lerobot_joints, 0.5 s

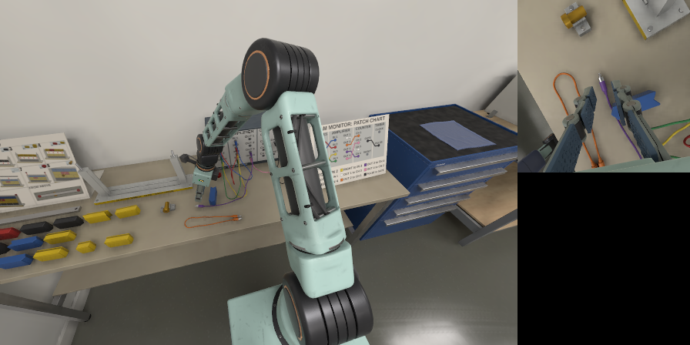R joints 0 39 24 106 3 26 -59, 516 237 90, 10 32 -94, 96 -29 1, 28. Torso joints 419. Base. Head -14 46. Camera -2 115 707, 68 -17 -72, -25 -97 0
{"j1.pos": 0.4, "j2.pos": 39.1, "j3.pos": 23.6, "j4.pos": 106.2, "j5.pos": 2.6, "j6.pos": 25.8, "j7.pos": -58.8, "grip.pos": 20, "t1.pos": 419.1, "forward.pos": 0.0, "left.pos": 0.0, "turn_left.pos": 0.0, "pan.pos": -14.2, "tilt.pos": 45.9}

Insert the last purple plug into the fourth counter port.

{"j1.pos": -1.4, "j2.pos": 47.7, "j3.pos": 22.5, "j4.pos": 104.3, "j5.pos": 0.2, "j6.pos": 20.1, "j7.pos": -60.5, "grip.pos": 20, "t1.pos": 419.1, "forward.pos": 0.0, "left.pos": 0.0, "turn_left.pos": 0.0, "pan.pos": -14.2, "tilt.pos": 45.8}
